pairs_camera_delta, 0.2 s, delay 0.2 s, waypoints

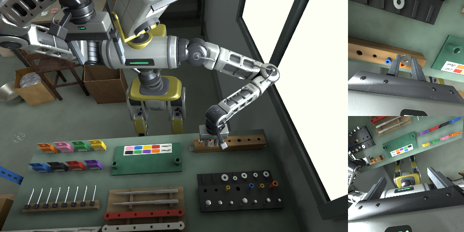R -206 -162 552, 6 59 81, -100 -2 9, 110. L 165 121 864, 6 59 81, -100 7 3, 29. Base. Camera 881, -6 -59 -81

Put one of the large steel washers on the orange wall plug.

R: position x=+0 y=+0 z=+0 | L: position x=+0 y=-18 z=+21 rotation rx=+0.3 ry=-0.3 rz=-0.5 grip=-28 | base forward=+0 left=+0 turn_left=+0.0
